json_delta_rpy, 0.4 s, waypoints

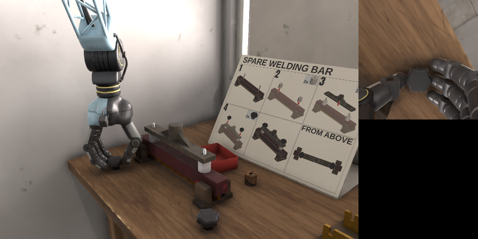R 763 -286 34, 0 0 -100, 12 99 0, 36, tips 0 -30 176, 30 27 177, 0 30 178, -30 27 178. Camera -69 -401 426, 94 -7 -33, -9 -100 -3

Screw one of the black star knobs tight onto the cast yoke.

{"arm": {"position": {"x": 0.1, "y": -1.0, "z": 24.5}, "grip": 0.14, "thumb": {"thumb_x": 0.0, "thumb_y": 7.0, "thumb_z": -1.3}, "index": {"index_x": 0.0, "index_y": -3.0, "index_z": 0.0}, "middle": {"middle_x": 0.0, "middle_y": -7.3, "middle_z": -1.8}, "ring": {"ring_x": 0.0, "ring_y": -3.0, "ring_z": 0.0}}}
